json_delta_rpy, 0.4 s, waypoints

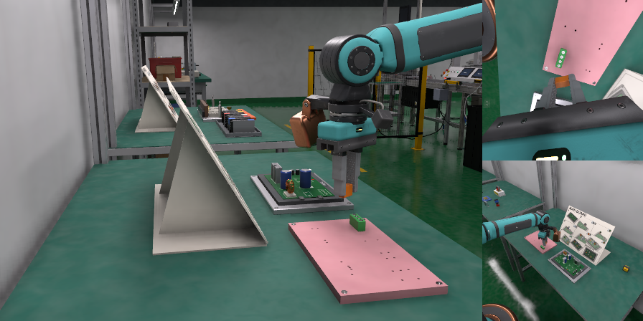R 710 -29 81, 0 1 -100, 90 43 0, 25. Camera 1104 711 321, -25 -94 -22, -96 26 -1

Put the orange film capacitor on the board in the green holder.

{"arm": {"position": {"x": 3.8, "y": -99.3, "z": -2.5}, "rotation": {"roll": -0.4, "pitch": -0.2, "yaw": 36.1}, "grip": 0.00}}
